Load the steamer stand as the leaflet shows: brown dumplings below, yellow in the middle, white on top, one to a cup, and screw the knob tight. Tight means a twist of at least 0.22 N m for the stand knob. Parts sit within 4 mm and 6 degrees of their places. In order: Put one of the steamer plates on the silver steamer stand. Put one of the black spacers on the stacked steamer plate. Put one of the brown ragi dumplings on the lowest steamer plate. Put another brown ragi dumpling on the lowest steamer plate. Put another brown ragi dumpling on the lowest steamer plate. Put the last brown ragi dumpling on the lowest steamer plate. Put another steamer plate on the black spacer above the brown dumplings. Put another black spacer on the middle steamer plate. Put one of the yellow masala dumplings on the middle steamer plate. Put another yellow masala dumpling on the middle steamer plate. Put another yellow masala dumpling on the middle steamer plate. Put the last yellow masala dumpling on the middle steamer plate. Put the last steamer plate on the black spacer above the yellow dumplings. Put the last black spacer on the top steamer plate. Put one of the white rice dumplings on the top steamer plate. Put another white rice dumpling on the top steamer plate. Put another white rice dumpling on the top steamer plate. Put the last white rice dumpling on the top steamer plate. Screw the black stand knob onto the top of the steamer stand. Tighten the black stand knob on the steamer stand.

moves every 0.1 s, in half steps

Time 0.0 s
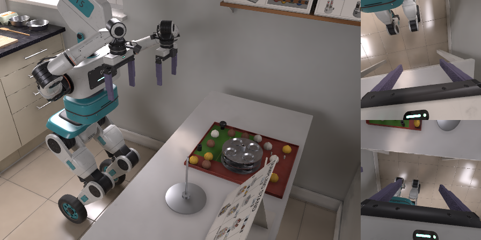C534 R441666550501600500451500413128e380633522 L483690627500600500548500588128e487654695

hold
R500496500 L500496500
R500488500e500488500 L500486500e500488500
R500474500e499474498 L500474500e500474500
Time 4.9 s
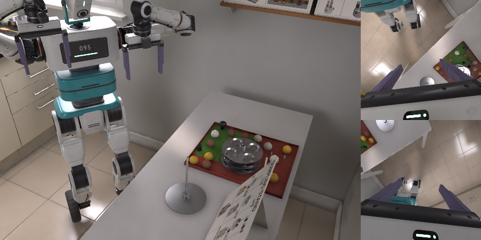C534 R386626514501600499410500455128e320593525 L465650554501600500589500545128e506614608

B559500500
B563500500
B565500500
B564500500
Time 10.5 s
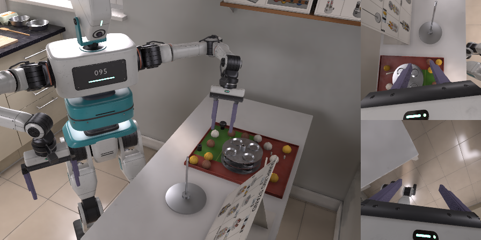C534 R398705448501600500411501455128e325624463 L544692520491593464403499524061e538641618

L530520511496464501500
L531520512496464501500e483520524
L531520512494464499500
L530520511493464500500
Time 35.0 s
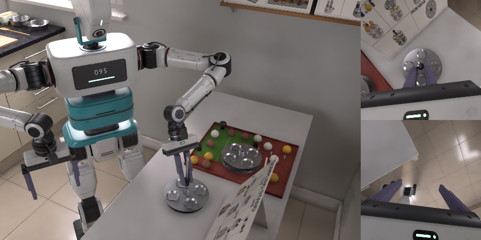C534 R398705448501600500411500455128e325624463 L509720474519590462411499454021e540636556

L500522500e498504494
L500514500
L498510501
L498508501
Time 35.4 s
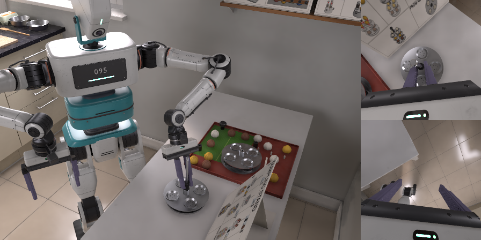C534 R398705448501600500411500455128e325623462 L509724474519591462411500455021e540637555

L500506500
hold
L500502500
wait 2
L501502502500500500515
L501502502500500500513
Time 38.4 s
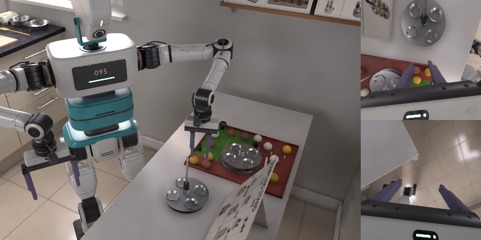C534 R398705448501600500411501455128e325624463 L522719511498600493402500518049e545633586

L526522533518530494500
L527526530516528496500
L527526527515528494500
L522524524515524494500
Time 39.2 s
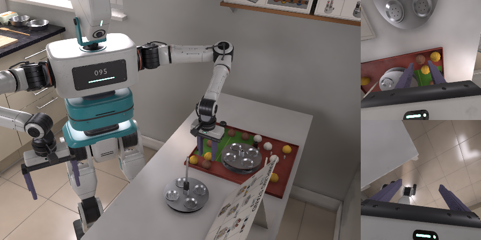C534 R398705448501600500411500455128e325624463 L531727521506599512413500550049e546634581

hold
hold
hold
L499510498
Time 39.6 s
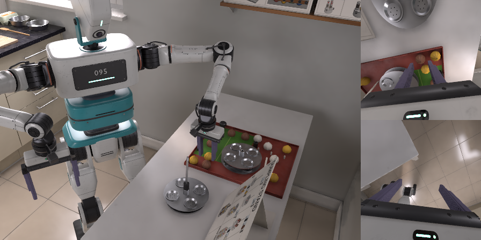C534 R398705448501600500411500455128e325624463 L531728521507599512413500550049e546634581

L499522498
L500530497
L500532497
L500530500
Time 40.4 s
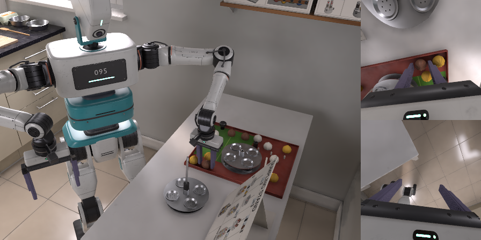C534 R398705448501600500411500455128e325624463 L531739521507599512413500550049e545638577

hold
L500500500
L500498500498500501497
L500500500498500501509
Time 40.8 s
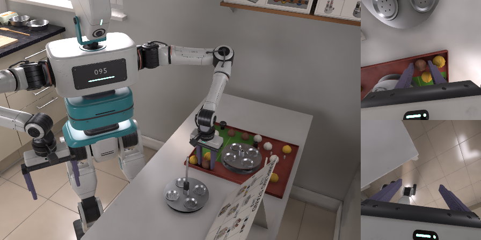C534 R398705448501600500411500455128e325624463 L530739521506599512413500550048e545637577

L500500500500500500500
L500500500500500500497
hold
hold
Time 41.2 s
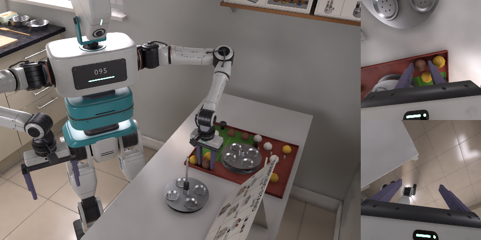C534 R398705448501600500411500455128e325623463 L530739521506599512413500550045e545638577

hold
L500500500502500499497
hold
L500500500500500500497
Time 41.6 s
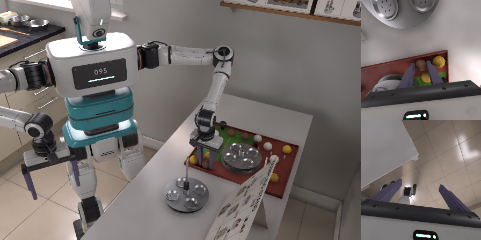C534 R398705448501600500411500455128e325623463 L530739521507599512413500550039e545637577

hold
hold
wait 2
L500490500
L501476502
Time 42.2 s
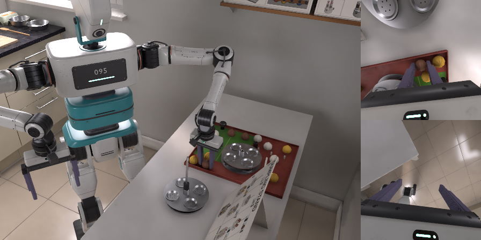C534 R398705448501600500411500455128e325623463 L530739521507599512413500550039e545637577

L501458502
L500444500
L499434496
L501430487500496500500
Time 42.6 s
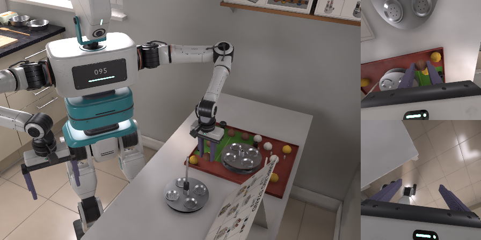C534 R398705448501600500411501455128e325623463 L530727521507599512413500550039e546634581

L500434463500488500500
L503442439503480500500e492470444
L503456422503476500500
L500468414502474499500
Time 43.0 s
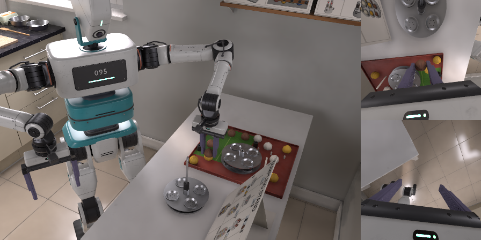C534 R398705448501600500411500455128e325624463 L531714508505599513407499538039e544629571

L500474411500472500500
L500476411499472498500
L491482413499470498500
L481488412497468500500
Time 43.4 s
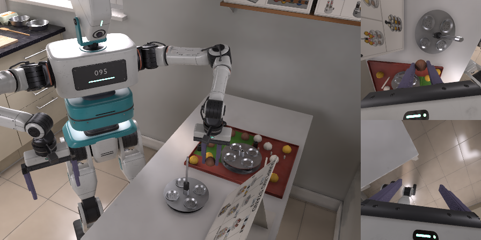C534 R398705448501600500411500455128e325624463 L530709489502599514401499517039e538627553

L474498420497466500500
L466506426499466498500e459504429
L462512431499468498500
L460518435499470498500
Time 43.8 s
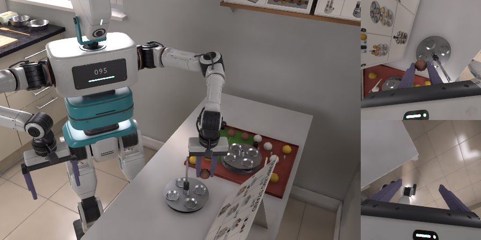C534 R398705448501600500411500455128e325623462 L523709472498599514400500491039e529629537

L458530449498472501500
L459542463497478500500
L466550480499484498500
L473554490499490498500
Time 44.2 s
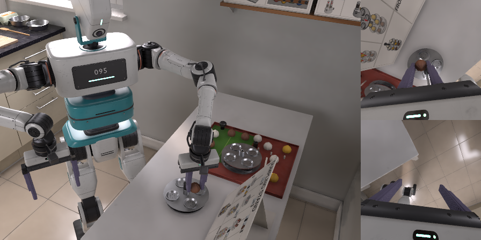C534 R398705448501600500411500455128e325623462 L515718464496599514404500474039e522635528

L482552496498494501500
L492546499
L497536500
L498526501
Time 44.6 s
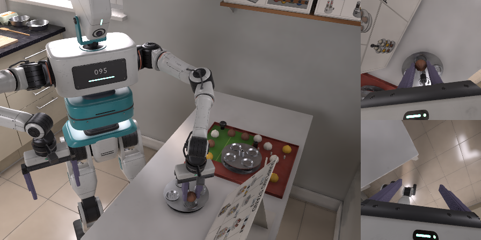C534 R398705448501600500411500455128e325623463 L512728463495599513404499471039e520640526

L500512500499500498500
hold
hold
hold
hold
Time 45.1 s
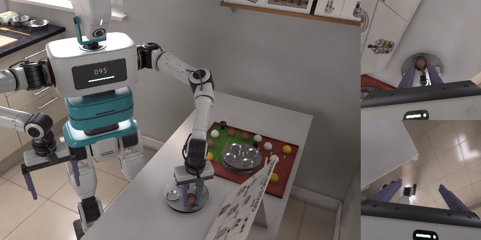C534 R398705448501600500411500455128e325623463 L512730463496599513404500471039e520641526

L500504497
L501508494
L501510494
L502508496
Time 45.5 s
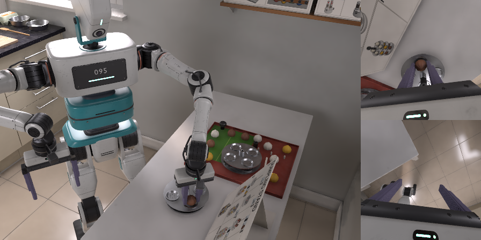C534 R398705448501600500411500455128e325623463 L512731462496599513404500471039e519642526

L500506497
L499506498
hold
L500502500
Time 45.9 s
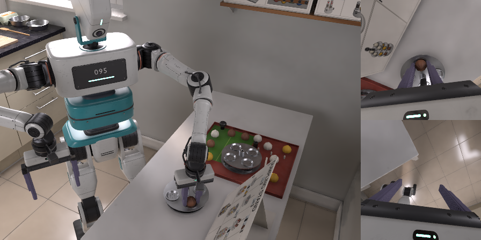C534 R398705448501600500411500455128e325623463 L512732462496599513404500471039e519643525

hold
hold
L501502502
L500502503501500502512
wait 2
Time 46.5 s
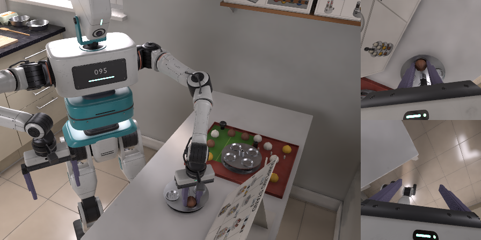C534 R398705448501600500411500455128e325623463 L512733462495599513404499471039e519643525

hold
hold
hold
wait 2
L500488500
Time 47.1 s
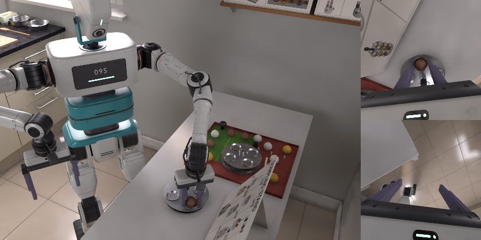C534 R398705448501600500411500455128e325623463 L512732462495599513404499471051e519643525

L500476500
L502460499
L504448499
L512438503
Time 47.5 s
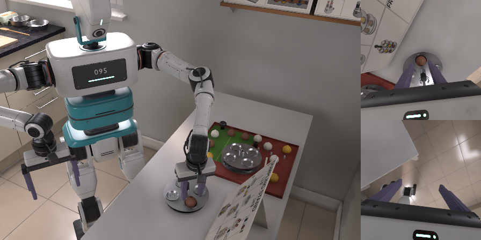C534 R398705448501600500411501455128e325623463 L513725462495599513404499471051e520639526

L523432511
L541434522
L554442537499498498503e536460543
L558460559497496500500
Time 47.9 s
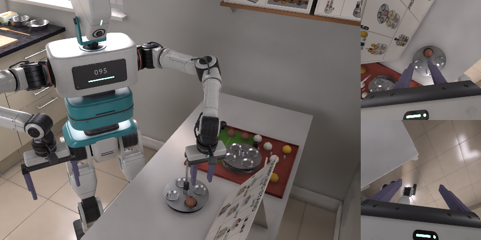C534 R398705448501600500411501455128e325624463 L522709469496599512405500470051e526630533

L555476576496494498500
L550488587496492498500
L547494592494490499500
L545498593494490499500
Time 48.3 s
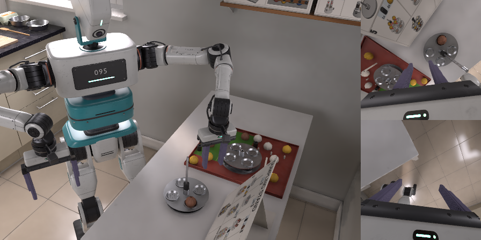C534 R398705448501600500411501455128e325624463 L534707488497600506407499464054e539626555

L542500593496490498500
L538506594496488498500
L535510596495488496500
L531512598495488496500
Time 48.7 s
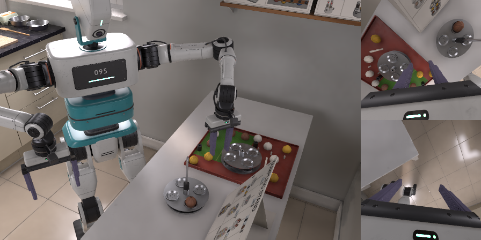C534 R398705448501600500411501455128e325624463 L542708509499600501410500456054e545629579

L531512598496488498500
L533512597496488498500
L534510599495488496500
L534512599495488496500
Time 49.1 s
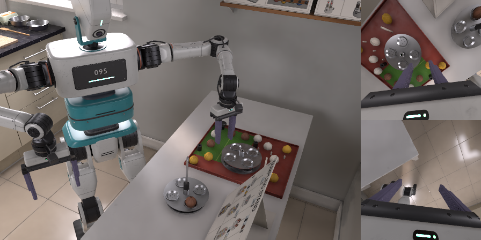C534 R398705448501600500411501455128e325624463 L549710531501600496415499448054e543636605

L535514596495488496500
L536514597495486496500e451552597
L535514600495486496500
L533514600496488495500
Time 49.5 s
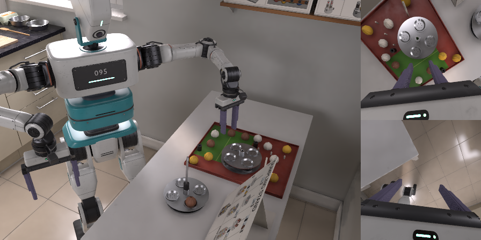C534 R398705448501600500411501455128e325624463 L557714553505600492420499439054e532647628

L531516598496488495500e434544572
L532524593496488495500
L532534585498490497500
L528544569e456518534
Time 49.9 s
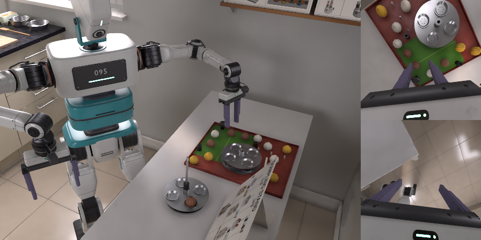C534 R398705448501600500411501455128e325624463 L563718570508599489425499434054e518655642

L520548548499498498500
L513540528
L507528517
L503514508502500499500
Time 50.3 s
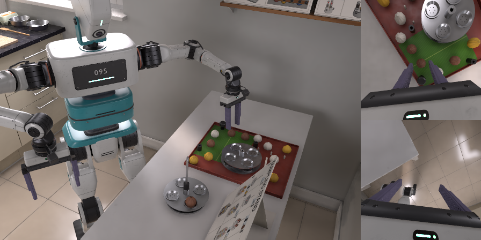C534 R398705448501600500411501455128e325624463 L566727578509599489425499433054e513657645

hold
hold
L502508499
L502518499
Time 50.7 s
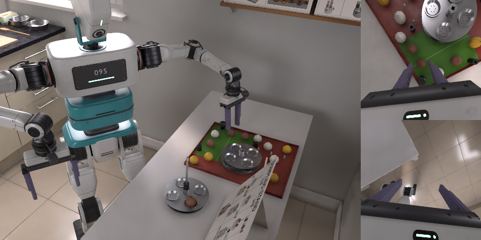C534 R398705448501600500411501455128e325624463 L566728578509599489425500433054e513657645

L500526500e499508498
L500530500
L500530500
L498526501
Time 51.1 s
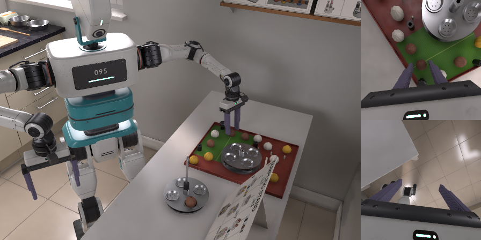C534 R398705448501600500411500455128e325624463 L566735578509599490425500433054e514658644

L498522501
L500518500
L498512501
hold
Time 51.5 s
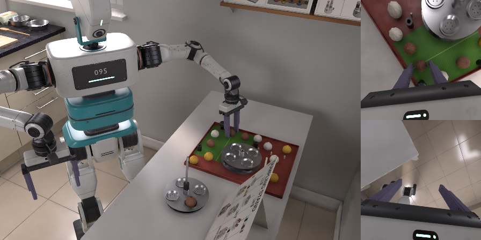C534 R398705448501600500411500455128e325624463 L566739578509599489425500433054e514657644

hold
L500500500500500500497
L500500500500500500496
L500500500500500500509
hold
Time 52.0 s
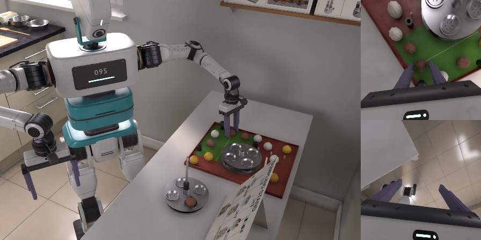C534 R398705448501600500411500455128e325624463 L566739578509599489425500433050e514657644

L500500500500500500497
L500500500500500500497
hold
hold
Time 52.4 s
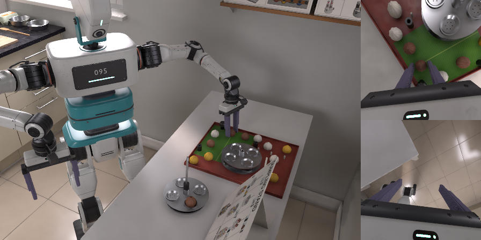C534 R398705448501600500411500455128e325624463 L566739578509599489425500433050e514657644

L500500500500500500497
hold
hold
L500500500500500500497
